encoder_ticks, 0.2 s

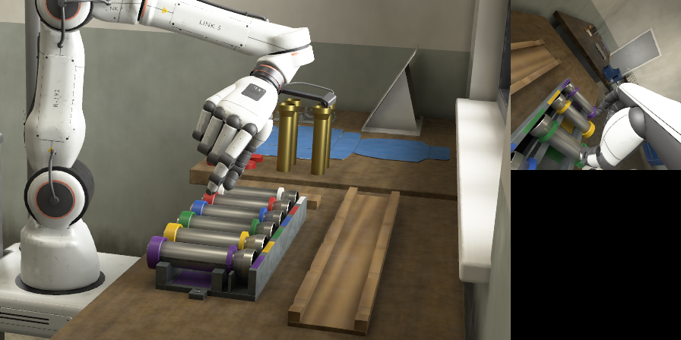R joints -17 -4 109 -90 137 51, 390 -47 132, -35 -13 -93, -4 -99 16, 52, tips 21 16 177, 22 117 178, 9 62 105, -14 57 94, -30 56 84. Torso joints 342. Camera 750 -1450 495, -20 95 -23, 97 22 5
1859,2002,3289,1025,3610,2624,52,21,16,177,22,117,178,9,62,105,-14,57,94,-30,56,84,342

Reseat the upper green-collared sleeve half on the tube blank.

1906,1995,3260,989,3644,2556,76,21,-2,177,22,134,178,9,62,105,-14,57,94,-30,56,84,342
